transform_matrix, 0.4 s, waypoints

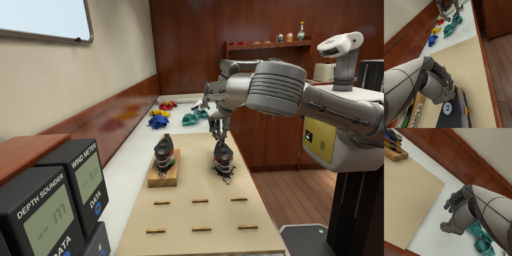R 501 -424 975, 0 0 -100, 100 0 0, 35, tips 14 25 134, 26 76 135, 7 76 135, -11 44 71. L 499 -70 920, 0 0 -100, -50 87 0, 17, tips 16 -34 134, 26 -66 135, 7 -67 135, -11 -47 60. Base. Camera 593 818 1269, 3 -95 -32, -100 -1 -6
right matrix: -0.003 1.000 0.000 0.501 1.000 0.003 -0.001 -0.424 -0.001 0.000 -1.000 0.975; gripper: 0.035; thumb: 0.014 0.025 0.134; index: 0.026 0.076 0.135; middle: 0.007 0.076 0.135; ring: -0.011 0.044 0.071
left matrix: -0.868 -0.497 -0.003 0.499 -0.497 0.868 0.000 -0.070 0.002 0.001 -1.000 0.920; gripper: 0.017; thumb: 0.016 -0.034 0.134; index: 0.026 -0.066 0.135; middle: 0.007 -0.067 0.135; ring: -0.011 -0.047 0.060
base: 0.000 0.000 0.000

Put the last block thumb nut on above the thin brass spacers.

right index: 0.026 0.077 0.135; middle: 0.007 0.076 0.136
left matrix: -0.831 -0.557 -0.004 0.500 -0.557 0.831 0.001 -0.070 0.003 0.003 -1.000 0.921; gripper: 0.019; thumb: 0.016 -0.033 0.134; index: 0.026 -0.068 0.135; ring: -0.011 -0.046 0.060
